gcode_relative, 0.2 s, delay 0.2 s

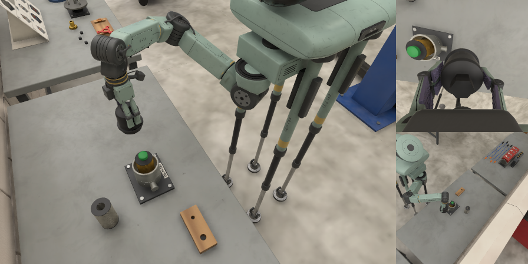R 660 -123 1049, 0 -1 -100, 9 -100 1, 77. Base. Camera 801 516 1688, -36 -53 -77, -83 55 0

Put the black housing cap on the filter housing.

G91 G1 X5.7 Y43.3 Z8.1 A0.2 B-0.2 C7.2 S65.8
